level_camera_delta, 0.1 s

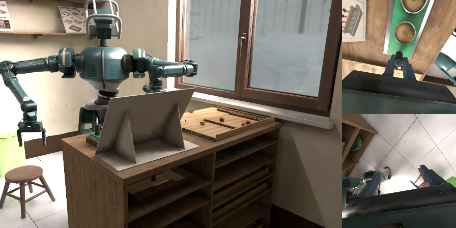R -749 561 1492, 0 100 0, -99 0 -14, 110. L -74 361 1476, 0 100 0, -69 0 73, 21. Base. Camera 1244, 0 25 97, 100 -2 0

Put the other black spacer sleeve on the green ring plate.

L499505499500500500494
